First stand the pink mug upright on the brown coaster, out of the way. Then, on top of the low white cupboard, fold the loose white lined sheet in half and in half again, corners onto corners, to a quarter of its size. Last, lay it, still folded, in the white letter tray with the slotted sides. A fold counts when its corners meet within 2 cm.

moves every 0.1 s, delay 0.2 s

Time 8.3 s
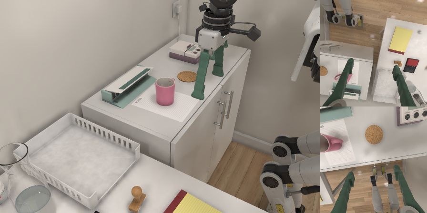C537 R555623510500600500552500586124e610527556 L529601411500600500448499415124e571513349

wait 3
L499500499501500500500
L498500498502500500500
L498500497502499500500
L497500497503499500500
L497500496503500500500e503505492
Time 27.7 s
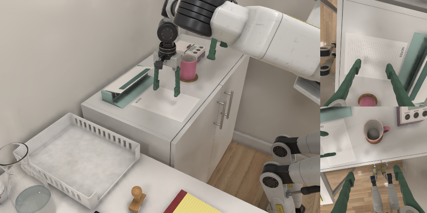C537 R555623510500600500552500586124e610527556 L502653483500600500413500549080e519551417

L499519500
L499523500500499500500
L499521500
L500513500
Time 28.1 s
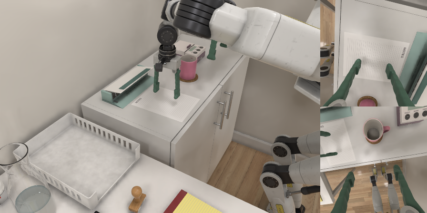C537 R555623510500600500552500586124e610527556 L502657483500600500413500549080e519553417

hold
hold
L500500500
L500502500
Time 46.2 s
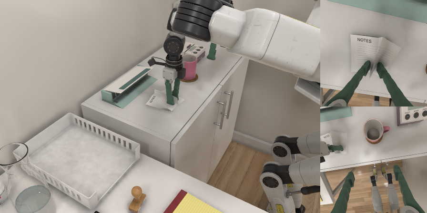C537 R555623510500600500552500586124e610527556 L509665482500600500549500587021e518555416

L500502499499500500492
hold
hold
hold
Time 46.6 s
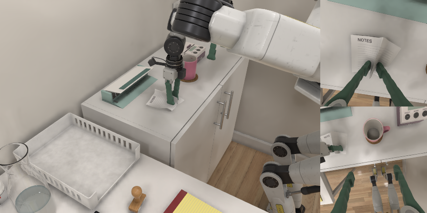C537 R555623510500600500552500586124e610527556 L509665481500600500549500587015e518554416

L500501499500500500493
hold
L500500499
L500498499
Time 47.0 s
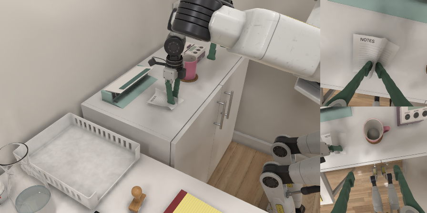C537 R555623510500600500552500586124e610527556 L509665481499600500549500587006e518554416

L501493498503500497500
L502484495509500493500
L502478493514500491495
L504475492516501491500
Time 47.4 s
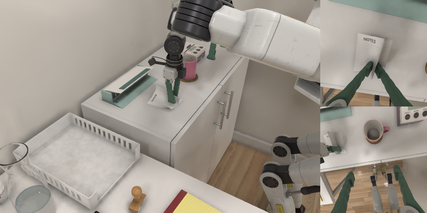C537 R555623510500600500552500586124e610527556 L509664481501600502549498587005e518554414

L504476492517501490500e503506443
L503478493517500490500e505510446
L503484494516500490500e506513454
L502491496516500489500
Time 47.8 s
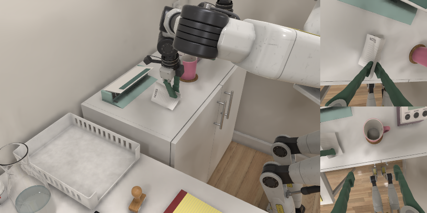C537 R555623510500600500552500586124e610527556 L510653478514596524548472583002e518555391

L501495497517500489500
L501496498517500490500
L502497497516500490500
L501497497516500490500
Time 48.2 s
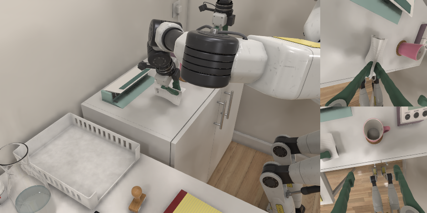C537 R555623510500600500552500586124e610527556 L511648476527584546542446573002e521563373

L501499497516500491500
L500500496515500492500
L497504492511500494500
L493511486505499497500
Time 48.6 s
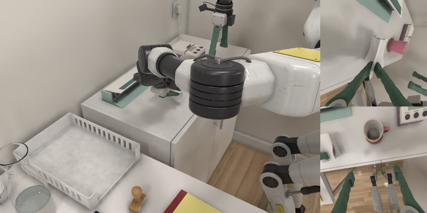C537 R555623510500600500552500586124e610527556 L512647474538567564533425558002e524573362

L491517483
L490519482
L490517483498500501500
L490514483496500502500e499494501
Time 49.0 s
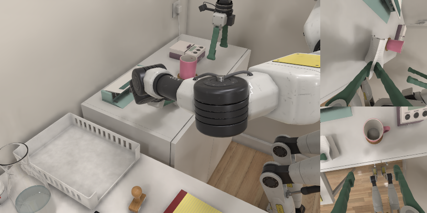C537 R555623510500600500552500586124e610527556 L509651469541558571529418550002e526578357

L490513483494500503500e499493502
L489511483493500504500e499494502
L490512482492500504500e499494502
L489511482493500504500e499493502
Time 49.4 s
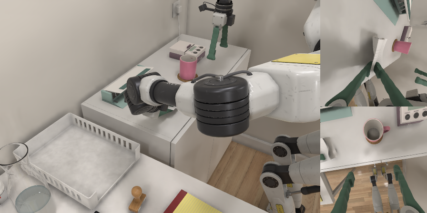C537 R555623510500600500552500586124e610527556 L505658461539562568530421554002e526578357

L491509486494500504500
hold
hold
hold
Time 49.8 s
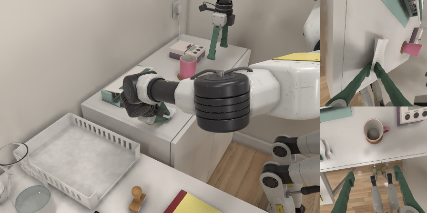C537 R555623510500600500552500586124e610527556 L501662454535570562535429561002e526575358

hold
L499501499494501503510
L499501498488501507506
L499501498485500509500
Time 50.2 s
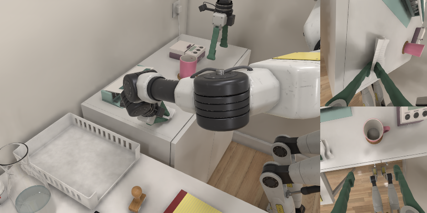C537 R555623510500600500552500586124e610527556 L501663454535571561535430562002e526575358

L499501498485500509500
L498501498485500509495
L498501497485500509507
L498501497485500508500e492491519
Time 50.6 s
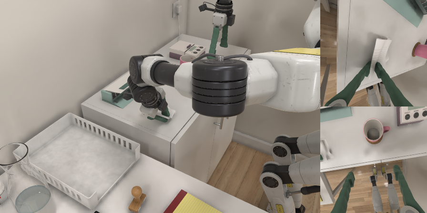C537 R555623510500600500552500586124e610527556 L500663453526585546542447574007e524569363

L499501498485500508515
L499502498485500508500
L498501497486501508514
L498501497487501508500
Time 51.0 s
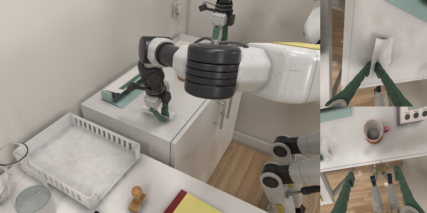C537 R555623510500600500552500586124e610527556 L499664452515595526547470583011e521564371

L498502497488500508507
L498503497488500507500
L498502497489500507500
L499502498493500504500
